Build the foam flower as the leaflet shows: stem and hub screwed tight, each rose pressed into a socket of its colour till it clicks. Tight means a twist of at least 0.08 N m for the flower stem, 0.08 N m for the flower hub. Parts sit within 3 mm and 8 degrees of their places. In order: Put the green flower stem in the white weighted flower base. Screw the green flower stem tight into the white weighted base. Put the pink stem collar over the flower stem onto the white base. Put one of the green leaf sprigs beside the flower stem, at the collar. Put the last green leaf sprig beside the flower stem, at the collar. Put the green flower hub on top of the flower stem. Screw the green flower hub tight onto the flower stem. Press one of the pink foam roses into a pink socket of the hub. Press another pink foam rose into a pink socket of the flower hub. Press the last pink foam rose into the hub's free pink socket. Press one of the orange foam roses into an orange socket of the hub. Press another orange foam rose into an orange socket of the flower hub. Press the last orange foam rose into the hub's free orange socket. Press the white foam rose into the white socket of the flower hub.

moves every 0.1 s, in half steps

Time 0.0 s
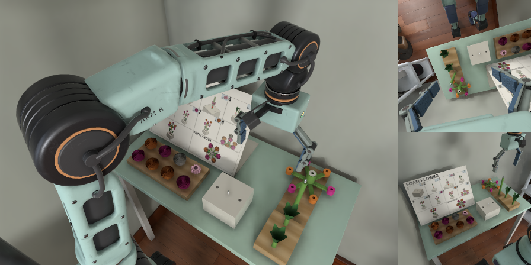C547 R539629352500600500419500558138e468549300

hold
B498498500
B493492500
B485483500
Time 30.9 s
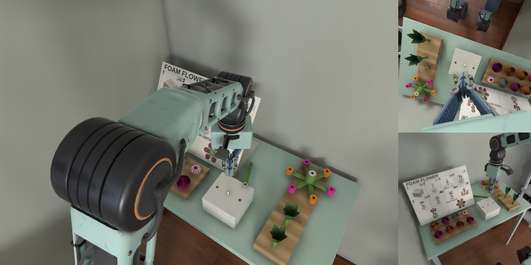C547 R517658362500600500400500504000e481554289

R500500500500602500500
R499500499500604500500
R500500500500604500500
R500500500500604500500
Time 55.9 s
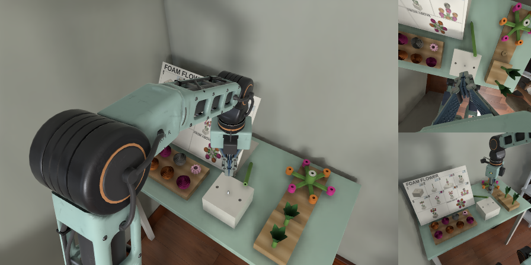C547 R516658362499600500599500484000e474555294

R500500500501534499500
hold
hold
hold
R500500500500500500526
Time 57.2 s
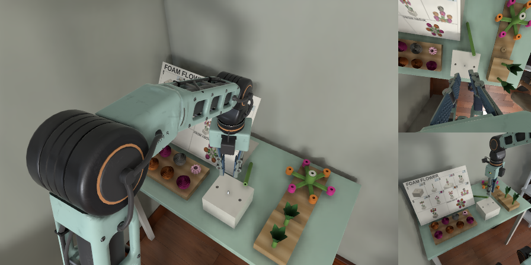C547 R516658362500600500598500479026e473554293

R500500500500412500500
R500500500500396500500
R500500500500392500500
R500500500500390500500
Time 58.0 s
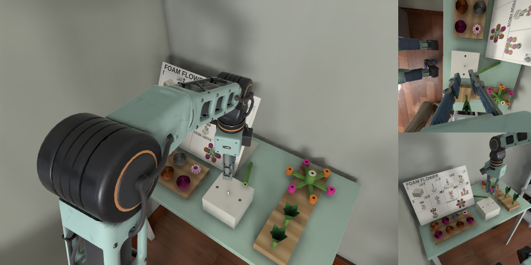C547 R516658362500600500527500596026e477554291

R500500500500390500500
R500500500500388500500
R500500500500390500500
R500500500500390500500
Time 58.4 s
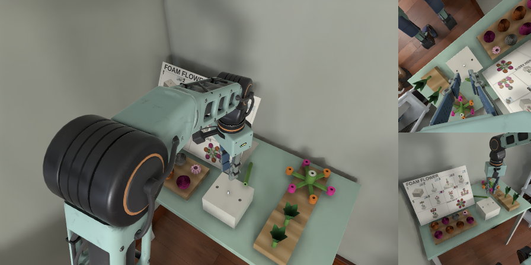C547 R517658362500600500438500579026e479554290

R500500500500390500500
R500500500500392500500
R500500500500404500500
R500500500500420500500
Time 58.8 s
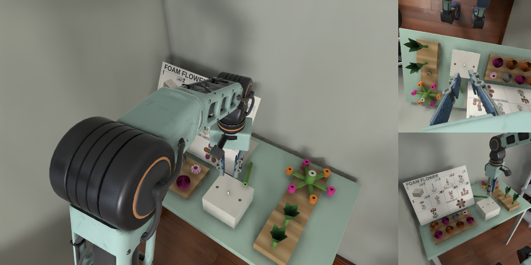C547 R517658362500600500401500512026e481554289

R500500500500454500500
hold
hold
R500500500500500500474
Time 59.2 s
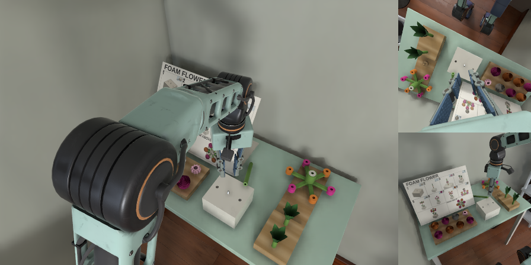C547 R517658362500600500400500491026e481554289

hold
hold
hold
hold
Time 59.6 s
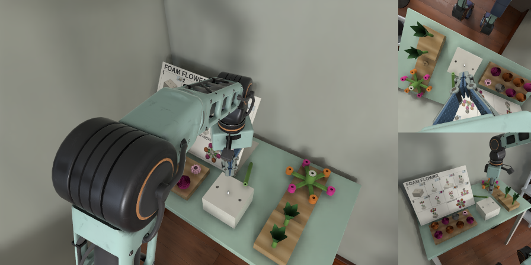C547 R517658362500600500400500491000e481554289

hold
R500500500500506500500
R500500500500530500500
R500500500500556500500
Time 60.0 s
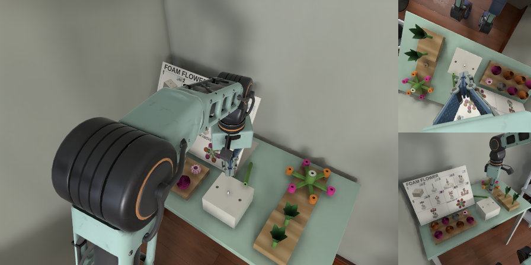C547 R517658362500600500400500501000e481554289

R500500500500580500500
R500500500500594500500
R500500500500598500500
R500500500500598500500
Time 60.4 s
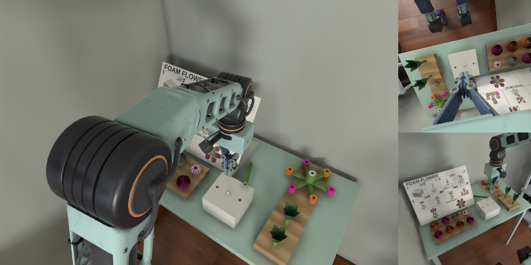C547 R517658362500600500416500554000e480554290

R500500500500598500500
R500500500500598500500
R500500500500598500500
R500500500500598500500
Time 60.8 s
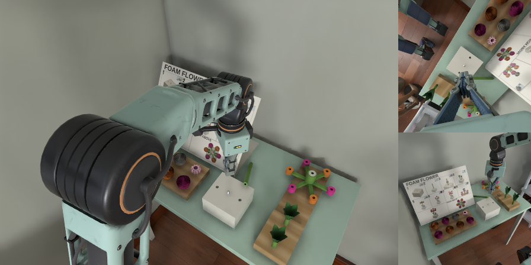C547 R517658362500600500475500597000e478554291

R500500500500600500500
R500500500500598500500
R500500500500598500500
R500500500500598500500
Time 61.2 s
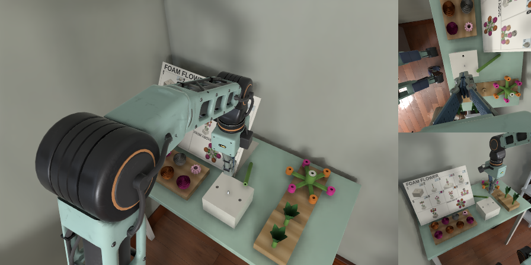C547 R516658362500600500547500588000e476554292

R500500500500586500500
R500500500500574500500
R500500500500564500500
R500500500500560500500
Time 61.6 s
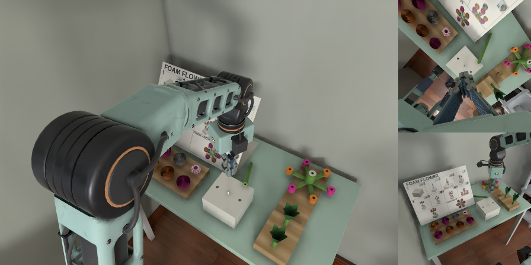C547 R516658362500600500592500539000e475554292

R500500500500566500500
R501500501500574500500
R500500500500570500500
R500500500500556500500
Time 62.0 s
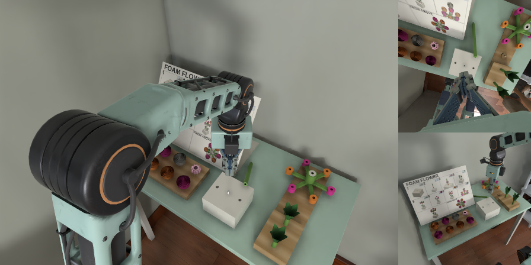C547 R516658362500600500599500489000e474554293

R500500500500534500500
hold
hold
hold
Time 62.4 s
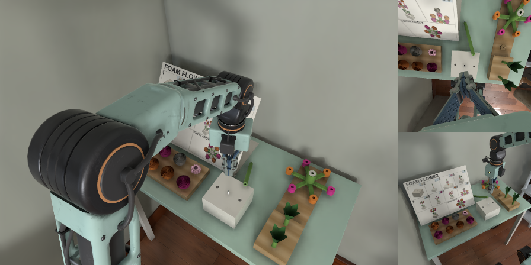C547 R516658362500600500596500474000e473554294

R518502513493500505516
R534508528487502512527
R549530538477506523500
R555546540472506526522
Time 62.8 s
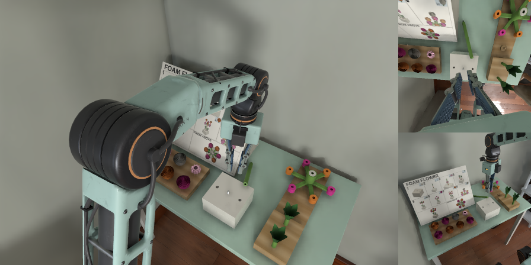C547 R521659366494600493596504472018e480562307

R556560542471506527500
R552564538472508529504
R545566534475510526500
R534566528479508521500
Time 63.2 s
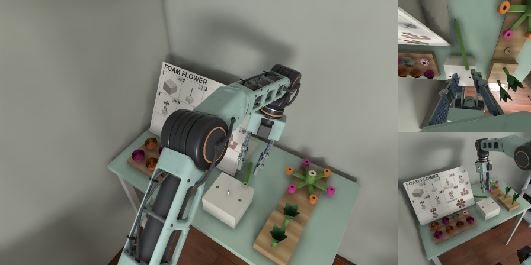C547 R534673376470591471591518463038e500591330

R517558517488506513500
R503546508495502506500
R496524504
R497510503
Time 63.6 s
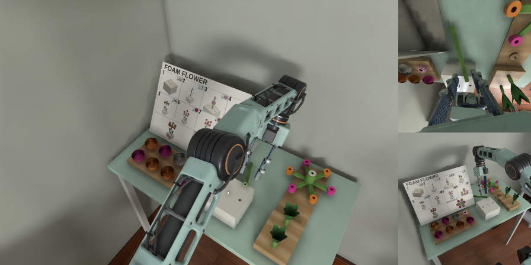C547 R535683378464587466589521460038e507606335

hold
hold
hold
R496518502500500500496
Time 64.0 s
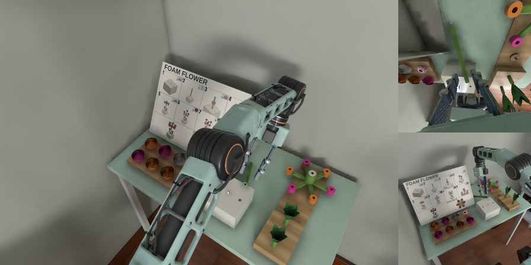C547 R535683378464587466589521460038e507606335

R495536503500500500492
R493544505
R493540502
R493530502
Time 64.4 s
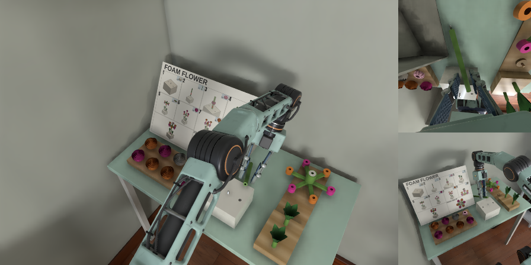C547 R534691379464587466589521460030e506609336

R496520502501502499470
R499510501
R500502500500500500500
hold
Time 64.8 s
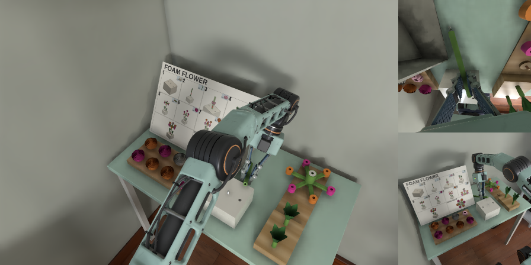C547 R533694379464587466589521460012e506609337

hold
hold
R501496499
R504480498
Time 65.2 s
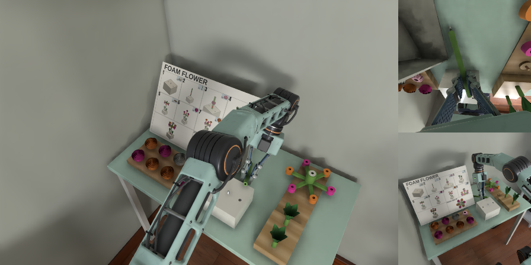C547 R533694379464587466589521460011e506609337

R507460495503500500500
R505444488516502500500
R499438480528504498500
R493436475540506498500
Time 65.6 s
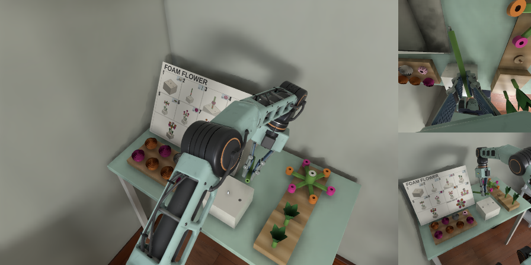C547 R534683377464590477589525461011e504594330

R488440474544504496500e473370407
R487446472544500496500
R484454475544494496500
R483466483543486493500
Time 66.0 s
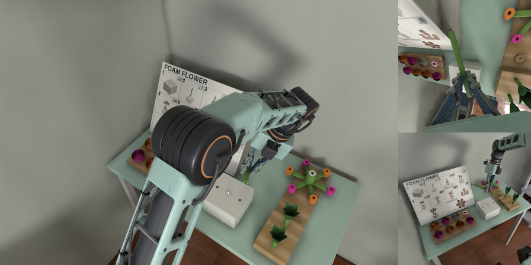C547 R531672371467594508590534471011e497570310

R485476487543480490500
R484482491542478492500
R484484491542476492500
R484488491543474493500
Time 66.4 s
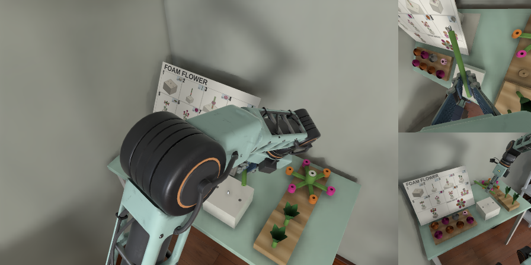C547 R528667369470589533594533497011e493560295

R483488493544474496500
R483486493544474499500
R481486491544474499500
R481490491545478500500
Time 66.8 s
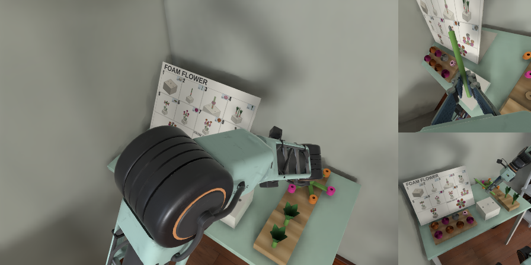C547 R524665367464576554593526525011e495557287

R483492493545486500500
R484496494545496500500
R485500492544504499500
R488502492544510499500
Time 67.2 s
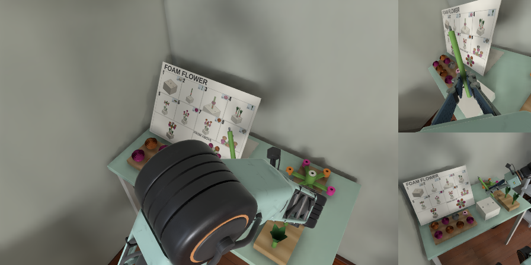C547 R520664365462554575592515536011e500559282

R490504494545516497500
R490506494544520499500
R491504492543522500500
R491504492543522500500
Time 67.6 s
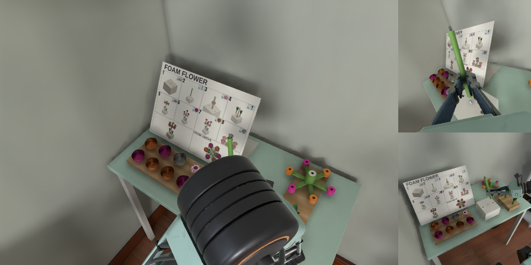C547 R518665364474526593597504526011e511564281

R491504492543522500500
R493506493538520502500
R494510495530516502500
R496520496520510502500
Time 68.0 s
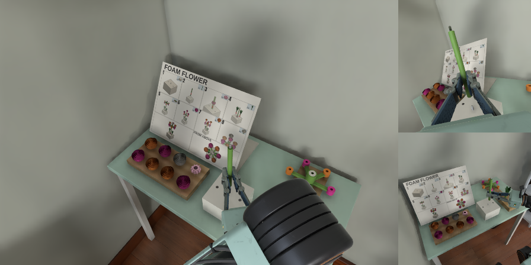C547 R516666362489499599599500511011e529579284

R497526497510504501500
R499526499
R500522500
R500512500
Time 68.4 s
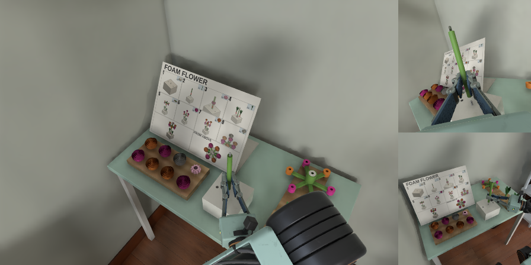C547 R516671362491494599600500509011e536589285

R499504501
hold
R500500500
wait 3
R500502500
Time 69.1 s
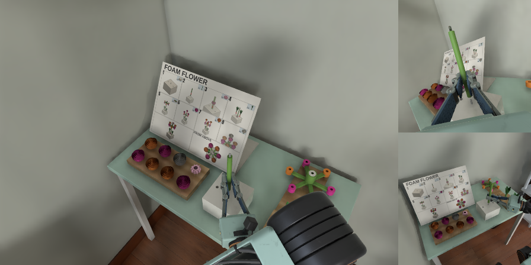C547 R516672362491495599600500509011e536589286

R500508500
R500512500
R500512500
R501510499
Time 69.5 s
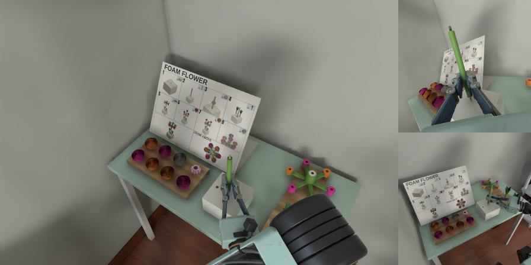C547 R516674362491495599600500509011e537591286

R500510500
R500512500
R500512500
R500512500
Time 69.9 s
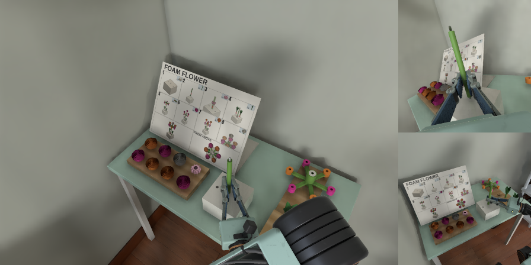C547 R516676362491495599600500509011e539594287

R500512500
R501510501
R500500500
hold
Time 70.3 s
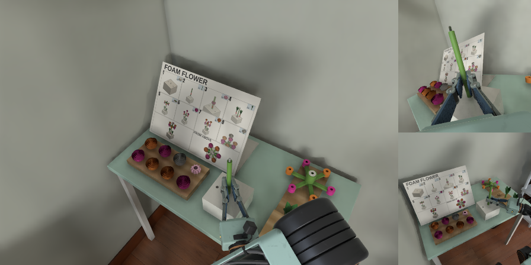C547 R516677362491494599600500509011e539595287

hold
hold
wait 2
R501500501500500500536
hold
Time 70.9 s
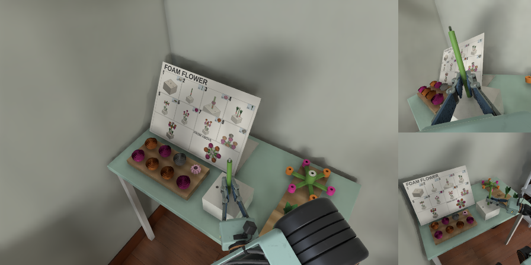C547 R516677362491494599600500509014e539595287

R500500500
hold
hold
hold
